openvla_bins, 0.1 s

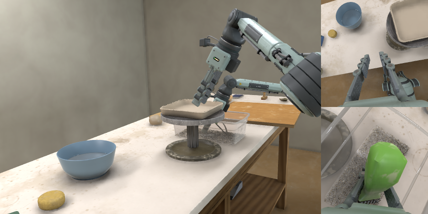R 208 102 1336, -40 87 29, 22 -22 95, 14. L 123 -27 867, -37 80 47, 57 -20 80, 32. Camera 427, -5 -98 -21

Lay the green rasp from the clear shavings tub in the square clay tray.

128 128 128 128 128 128 1 128 128 128 128 128 128 70
